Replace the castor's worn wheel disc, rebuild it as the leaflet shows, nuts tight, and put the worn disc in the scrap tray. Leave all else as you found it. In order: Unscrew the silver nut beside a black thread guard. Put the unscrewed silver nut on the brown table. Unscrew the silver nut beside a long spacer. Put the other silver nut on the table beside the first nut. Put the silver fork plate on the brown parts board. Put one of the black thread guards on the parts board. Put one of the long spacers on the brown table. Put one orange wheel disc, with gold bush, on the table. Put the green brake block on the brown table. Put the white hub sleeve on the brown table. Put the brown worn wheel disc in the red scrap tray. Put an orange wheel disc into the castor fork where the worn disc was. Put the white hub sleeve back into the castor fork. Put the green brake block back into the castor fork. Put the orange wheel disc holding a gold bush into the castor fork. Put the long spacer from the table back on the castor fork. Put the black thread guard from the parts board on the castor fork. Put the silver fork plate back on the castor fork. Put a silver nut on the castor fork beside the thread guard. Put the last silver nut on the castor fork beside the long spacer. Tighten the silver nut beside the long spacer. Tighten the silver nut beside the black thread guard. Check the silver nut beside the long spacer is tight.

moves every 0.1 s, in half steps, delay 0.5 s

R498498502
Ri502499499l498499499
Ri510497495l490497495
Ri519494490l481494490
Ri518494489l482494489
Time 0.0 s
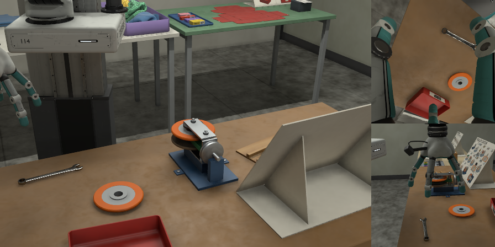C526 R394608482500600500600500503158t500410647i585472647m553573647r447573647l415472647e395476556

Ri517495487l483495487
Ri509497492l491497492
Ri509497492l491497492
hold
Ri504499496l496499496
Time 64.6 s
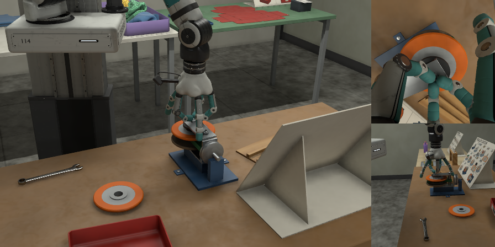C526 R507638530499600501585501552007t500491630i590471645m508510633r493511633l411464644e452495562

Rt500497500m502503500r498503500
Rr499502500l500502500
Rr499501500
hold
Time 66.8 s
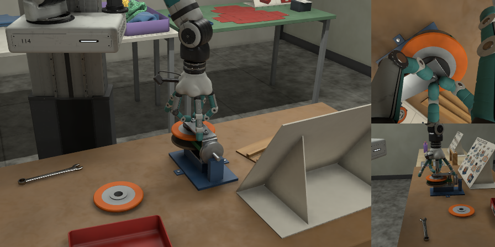C526 R507638530499600501588501548017t500485631i601467639m510514633r491514633l396464636e452495562

R498498502500492500500t500492500i504499496m505506500r495507500
R498498502500492500500i503499497
R498498502500492500500i504499497l499500499
R498498500500492500500
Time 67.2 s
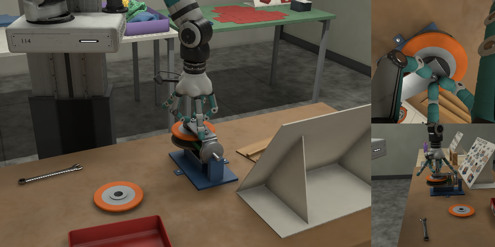C526 R507638530499600501587501549021t500481633i606465635m511515633r489515633l390464632e452495562

R498498500500492500500
R498498500500492498500i504499496
R498496502498492498500i504499496
hold
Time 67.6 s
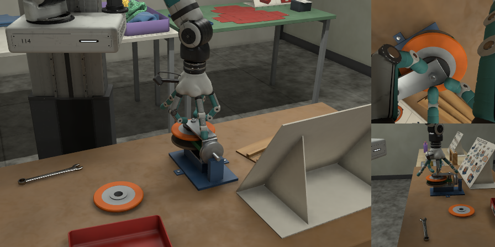C526 R507638530498600501584501554037t500473633i607465635m516521633r484522633l388463629e452495562

R498498502500498500500i502499498
hold
hold
Ri504499496
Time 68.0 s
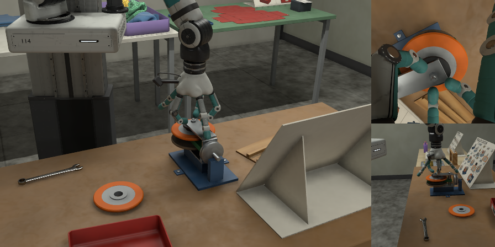C526 R507638529499600500581500559038t500473633i609465633m516521633r484522633l387463629e452495562

hold
hold
Ri502499498
hold
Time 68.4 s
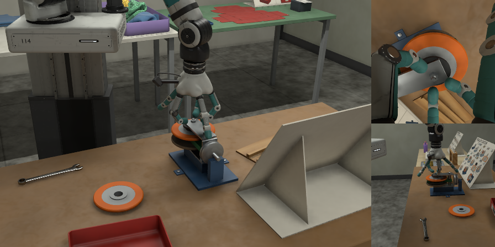C526 R507638529499600500580501560038t500473633i608465633m516521633r484522633l387463629e452495562

hold
Ri504499496
hold
hold
Ri502499498
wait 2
Ri504499496
hold
Ri503499498
hold
R498498502500504500500i504498496
R498498502500520500500
R498498502500540500500i502499498
R500498502500550500500
R500498502500550500500
R500498502500550500500
R498498502500550500500
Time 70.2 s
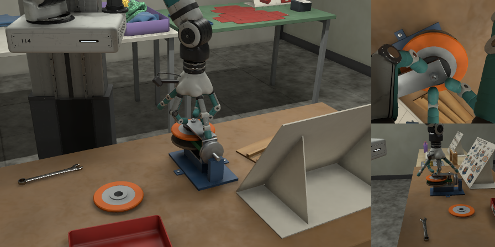C526 R507638529499600501582501557038t500473633i612464630m516521633r484522633l387463629e452495561

R498498502500550500500
R498498502500550500500
R498498502498550500500
R498498502498550500500
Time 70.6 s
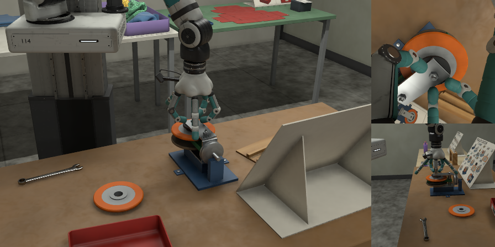C526 R507638529499600501597501525038t500473633i613463629m516521633r484522633l387463629e452495561

R498496502500550500500
R498498502500548500500
R498498502500530500500
R498498502
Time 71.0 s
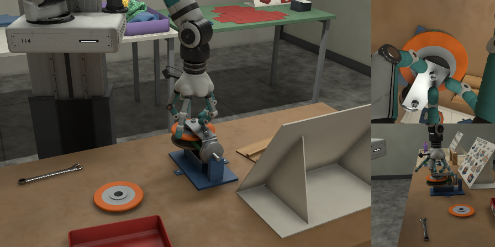C526 R507638530499600501599501487038t500473633i613463629m516521633r484522633l387463629e452495561

hold
hold
hold
hold
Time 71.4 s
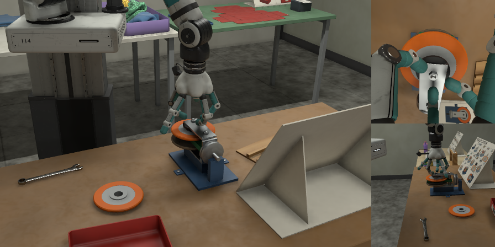C526 R507638530499600501589501453038t500473633i613463629m516521633r484522633l387463629e452495561

hold
Rt500504500m497497500r502497500
Rt500505500m497496500r503496500
Rt500505500m497496500r503496500
Rt500504500m497496500r503496500
Rt500504500m497496500r503496500
Rt500504500m497496500r503496500
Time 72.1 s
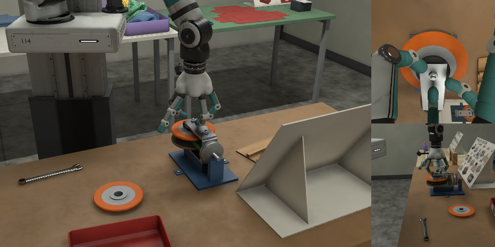C526 R507637530499600501588501452036t500474633i613463629m515521633r484521633l387463629e452495561

Rt500505500m497496500r503496500
Rt500505500m497496500r503496500
Rt500505500m497495500r503495500
Rt500505500m497495500r503495500
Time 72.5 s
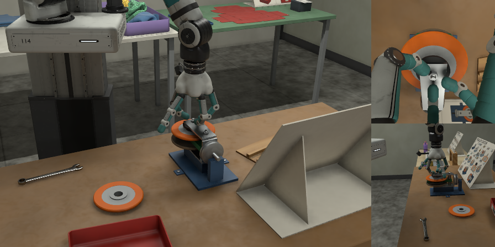C526 R507637530499600501588501452024t500480633i613463629m512516633r488516633l387463629e452495561

Rt500505500m496495499r504495499
Rt500500499m499499499r504495499
Rt500502498m498498498r502499498
Rt500504496i498501502m497496496r503497496l502501502
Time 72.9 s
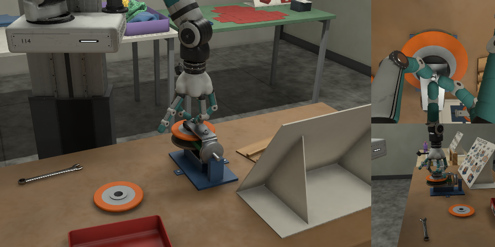C526 R507637530499600501588501452012t500486633i613463629m508511633r491512633l387463629e452495561

Rt500507495i494502505m496495495r504496495l506502505
Rm495494495
Rt500507495i494502505r504495495l506502505
R498498502i494502505l506502505
Ri494502505l506502505
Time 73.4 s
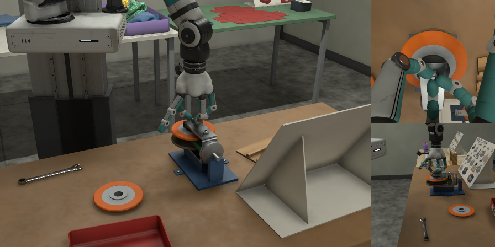C526 R507637529499600501588501452008t500487634i613463629m508509634r493509634l387463629e452495561

Ri494502504l506502504
Ri494502504l506502504
Ri494502504l507502504
Ri493502504l507502504
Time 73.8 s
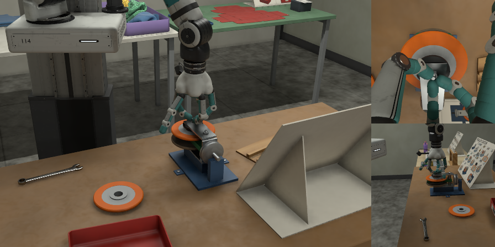C526 R507637530499600501588501452008t500488633i606465635m508510634r493509634l394466635e452495561

Rl507502504
hold
Ri497501501l504501502
hold
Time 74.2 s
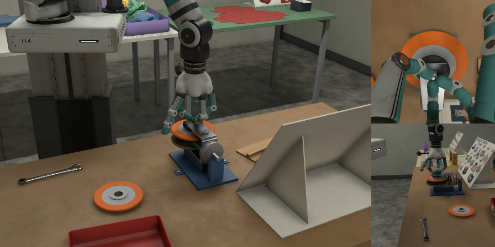C526 R507637530499600501588501452008t500488633i599468640m508510634r493509634l401468640e452495561

Ri497501501
hold
hold
hold
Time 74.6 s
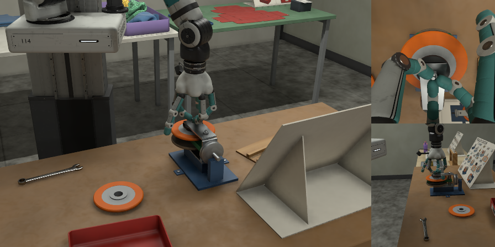C526 R507637530499600501588501452008t500488633i592470644m508510634r493509634l409470645e452495561

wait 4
R498498502500496498500
R498498502500488498500
R498498502500480500500
R498498502500478500500
R498498502500478500500t500505496m497495496r504497496
R498498502500478500500
R498498502500478500500i501500500
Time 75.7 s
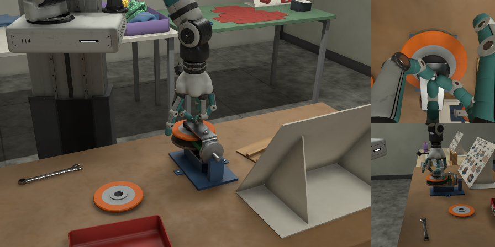C526 R507637530500600501590500456008t500488633i589471645m507510634r493509634l410471645e452495561

R498498502498478500500l499500499
R498498502498478500500
R496498501500480500500
R496498501500480500500
